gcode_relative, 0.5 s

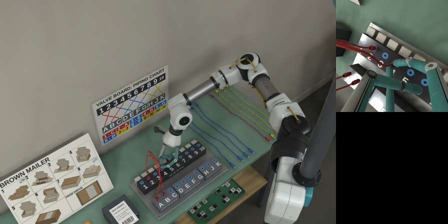R 534 -184 85, 22 33 -92, -52 -75 -40, 34, tips 0 53 155, 9 4 198, -6 -2 197. Base. Camera 153 752 1565, 23 -63 -74, -95 -32 -2

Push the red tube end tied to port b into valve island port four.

G91 G1 X0.2 Y1.4 Z-1.2 A0.0 B0.0 C0.0 S45.8
M100 (index) -3.7 1.6 2.1
M100 (middle) -3.4 8.4 1.5
